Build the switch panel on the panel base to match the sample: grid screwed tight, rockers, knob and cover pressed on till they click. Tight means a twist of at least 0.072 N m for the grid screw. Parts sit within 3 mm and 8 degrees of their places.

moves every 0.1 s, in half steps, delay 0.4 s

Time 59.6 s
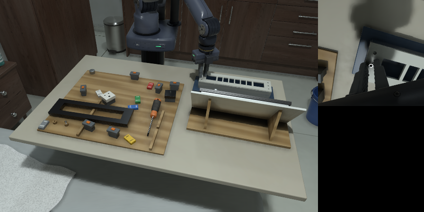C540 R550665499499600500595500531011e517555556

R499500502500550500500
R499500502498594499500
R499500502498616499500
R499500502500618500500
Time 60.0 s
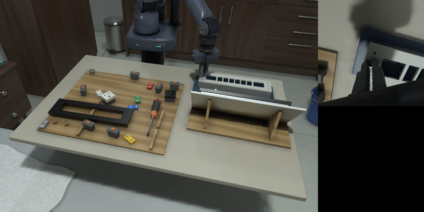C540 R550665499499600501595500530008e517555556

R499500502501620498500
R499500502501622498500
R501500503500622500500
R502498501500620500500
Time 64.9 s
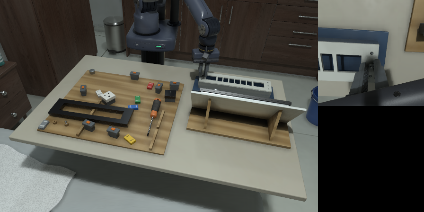C540 R550665499499600500402499479014e517555556

R497498501500378500500
R499498502500380500500
R499500502500380500500
R499500502498380499500
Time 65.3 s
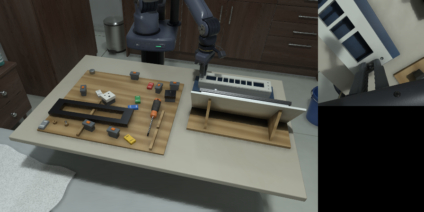C540 R550665499500600501455501411014e517555556

R499498502498378499500
R499496502500380500500
R497498501500378500500
R497500501500378500500
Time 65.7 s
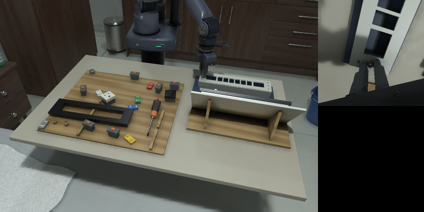C540 R550665499499600501542501409014e517555556

R497498501500390500500
R499498502500432500500
R499498502500472500500
hold
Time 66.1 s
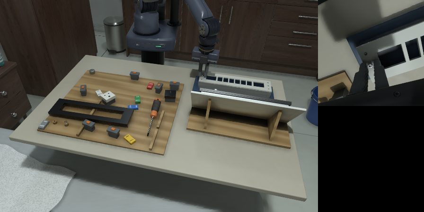C540 R550665499500600500599500489014e517555556

hold
R499498502500502500486
hold
hold
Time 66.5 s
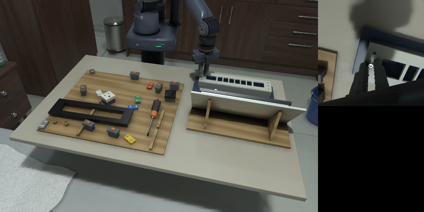C540 R550665499499600500595500531014e517555556

R499498502
R499498502501508498500
R499498502501550498500
R499498502500594500500
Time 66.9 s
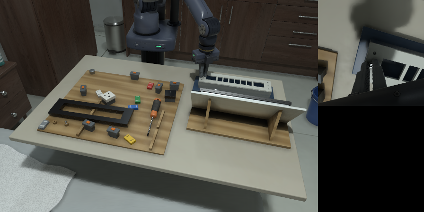C540 R550665499499600500595501531008e517555556

R499498502500616500500
R499498502500620500500
R499498502500622500500
R499498502500622500500
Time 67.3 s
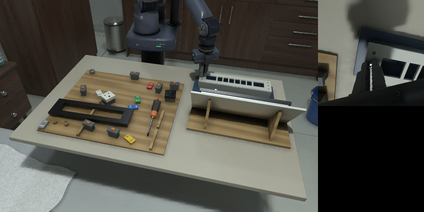C540 R550665499500600501599500516007e517555556

R502498501500622500500
R502498501500620500500
R502498501498620499500
R502498501498620499500
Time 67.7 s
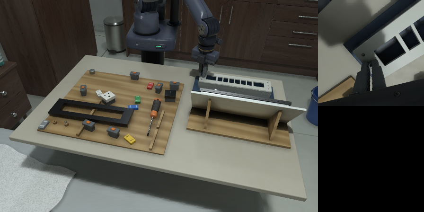C540 R550665499500600501575501434007e517555556

R503498499498622499500
R503498499498622499500
R501500498498620499500
R501500498499622497500
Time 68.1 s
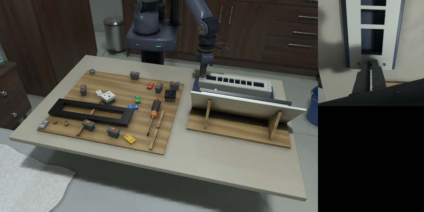C540 R550665499499600501496501400007e517555556

R501500498498622499500
R501498498498620499500
R501500498498622499500
R499500497498622499500
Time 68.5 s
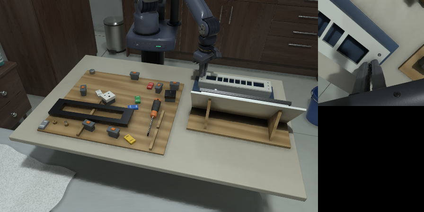C540 R550665500499600501419500441007e517555556

R499500497498620499500
R499500497498622499500
R499500497498622499500
R498500499498622499500
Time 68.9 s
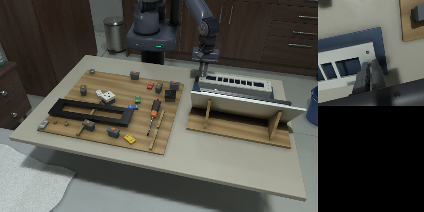C540 R550665500499600501404499527007e517555556

R498500499498622499500
R498500499500622500500
R498500499500620500500
R497500501500612500500
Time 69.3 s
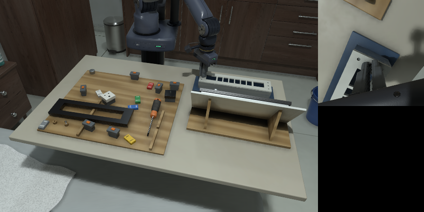C540 R550665499500600501461499592007e517555556

R497500501500572500500
R497498501500526500500
hold
hold
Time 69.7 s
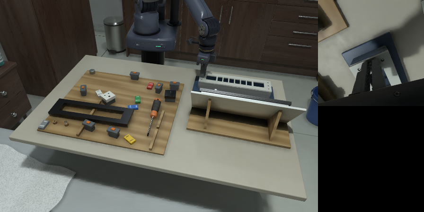C540 R550665499500600501548499588007e517555556

R497498501500500500514
R497498501500500500507
R497500501
hold
